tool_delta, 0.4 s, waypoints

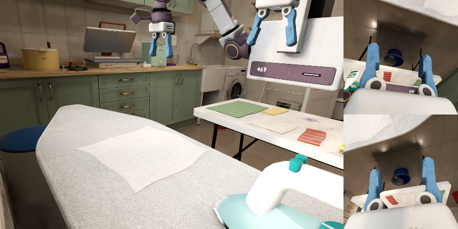R -35 20 695, 0 100 0, -66 0 75, 72. L 215 -24 478, 0 100 0, -66 0 75, 72. Base. Camera 1135, 1 31 95, 100 -4 0

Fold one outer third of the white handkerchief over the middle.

R502501499500500500500 L502501500500500500500 B553445523
